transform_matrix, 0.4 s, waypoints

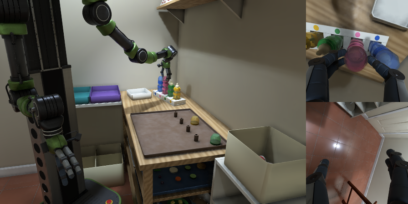R 471 -319 907, 66 -17 -73, 71 -18 68, 126, tips 0 -75 146, 12 74 147, -12 74 147. L 154 870 973, 0 0 -100, -90 43 0, 44, tips 0 30 145, 12 -31 147, -12 -31 147. Base. Camera 994 -642 1350, -51 80 -32, 84 54 0
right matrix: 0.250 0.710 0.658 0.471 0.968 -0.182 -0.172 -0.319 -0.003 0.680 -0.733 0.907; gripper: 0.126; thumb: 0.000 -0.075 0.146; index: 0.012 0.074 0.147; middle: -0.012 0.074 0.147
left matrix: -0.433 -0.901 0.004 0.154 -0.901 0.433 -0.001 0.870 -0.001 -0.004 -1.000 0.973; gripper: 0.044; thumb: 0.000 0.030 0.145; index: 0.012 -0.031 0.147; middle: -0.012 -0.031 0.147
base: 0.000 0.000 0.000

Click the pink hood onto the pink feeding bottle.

right matrix: 0.250 0.710 0.658 0.471 0.968 -0.181 -0.172 -0.319 -0.003 0.680 -0.733 0.907
left matrix: -0.434 -0.901 0.005 0.155 -0.901 0.434 -0.001 0.870 -0.002 -0.005 -1.000 0.971; gripper: 0.029; thumb: 0.000 0.015 0.141; index: 0.012 -0.018 0.144; middle: -0.012 -0.017 0.144
